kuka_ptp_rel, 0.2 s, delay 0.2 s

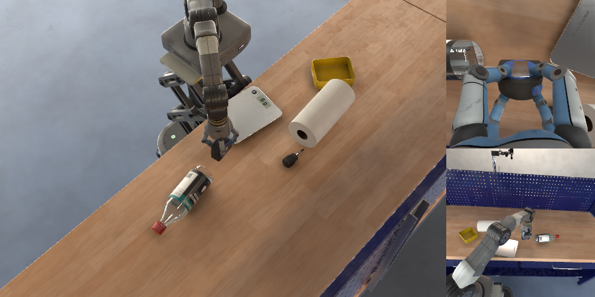R joints 38 54 47 0 78 -93, 431 -313 102, 1 0 -100, 57 82 1, 43, tips 0 -26 122, 25 0 122, 0 31 122, -29 0 123. Torso joints 220. Camera 1105 -884 1411, -42 36 -84, 71 70 -5

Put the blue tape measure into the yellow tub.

PTP_REL {A1 -0.12, A2 -0.43, A3 0.58, A4 0.00, A5 -0.15, A6 0.12}
GRIP(28.3)
SET_ring({ring_x 1.0, ring_y 0.0, ring_z 0.0})
